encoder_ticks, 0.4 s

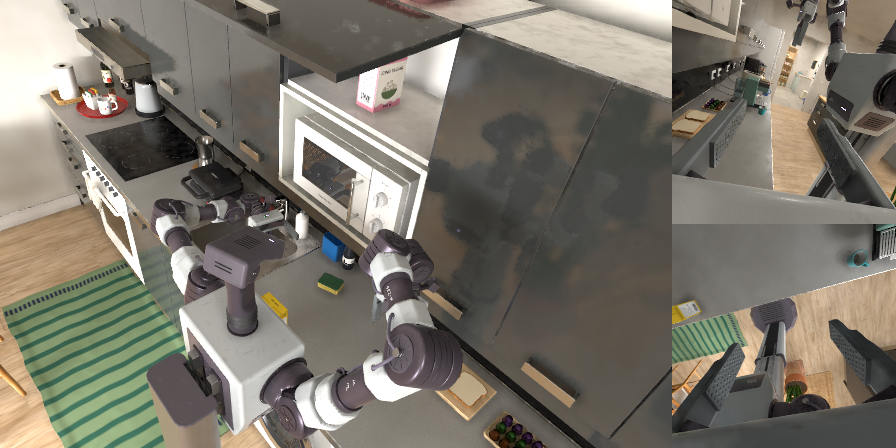R joints -12 147 61 117 -84 63 160, 327 -208 579, 0 0 -100, 0 -100 0, 104. L joints 75 84 -91 92 14 88 92, 406 324 446, -10 -99 4, -99 10 7, 86. Torso joints 923. Camera -297 -600 1459, 55 55 -63, 75 -66 9
1909,3715,2740,3383,1096,2766,3867,104,2897,3004,1014,3096,2207,3049,3089,86,923

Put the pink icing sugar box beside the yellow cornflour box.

1909,3714,2739,3383,1095,2767,3867,104,3161,3036,1093,3172,1912,2919,3149,86,923
